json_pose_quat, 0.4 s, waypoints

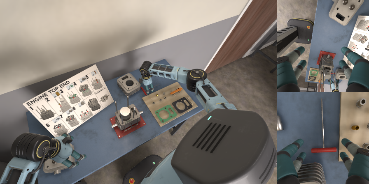R 571 -289 37, -2 -11 -99, -99 14 1, 86, tips 19 -52 131, 19 50 131, -19 50 131, -19 -50 131. L 363 274 283, 3 -20 -98, 99 14 0, 82, tips 19 49 131, 19 -49 131, -19 -49 131, -19 49 131. Base. Camera 135 154 923, 41 -35 -84, -58 -81 6
{"right": {"position": [0.571, -0.289, 0.037], "rotation": [0.045, 0.653, -0.755, 0.035], "gripper": 0.086, "thumb": [0.019, -0.052, 0.131], "index": [0.019, 0.050, 0.131], "middle": [-0.019, 0.050, 0.131], "ring": [-0.019, -0.050, 0.131]}, "left": {"position": [0.363, 0.274, 0.283], "rotation": [0.076, 0.654, 0.750, -0.067], "gripper": 0.082, "thumb": [0.019, 0.049, 0.131], "index": [0.019, -0.049, 0.131], "middle": [-0.019, -0.049, 0.131], "ring": [-0.019, 0.049, 0.131]}, "base": [0.000, 0.000, 0.000]}

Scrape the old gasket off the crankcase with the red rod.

{"right": {"position": [0.579, -0.289, 0.017], "rotation": [0.044, 0.643, -0.764, 0.039], "gripper": 0.070, "thumb": [0.019, -0.047, 0.132], "index": [0.019, 0.044, 0.132], "middle": [-0.019, 0.044, 0.132], "ring": [-0.019, -0.044, 0.132]}, "left": {"position": [0.363, 0.273, 0.282], "gripper": 0.083, "thumb": [0.019, 0.050, 0.131]}}
